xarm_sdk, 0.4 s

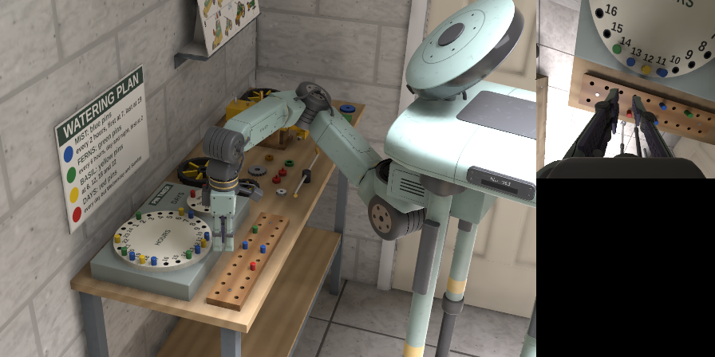R 542 249 107, 1 0 -100, 53 -85 0, 21. Base. Camera -244 1309 1045, 46 -73 -51, -84 -54 2
arm.set_servo_cartesian([541.6, 249.2, 106.5, 179.9, -0.7, 31.9])
arm.set_gripper_position(152)
base.move(0.0, 0.0, 0.0)

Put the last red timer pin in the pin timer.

arm.set_servo_cartesian([494.8, 209.4, 65.7, 180.1, 0.0, 16.3])
base.move(-0.1, 0.0, 0.0)
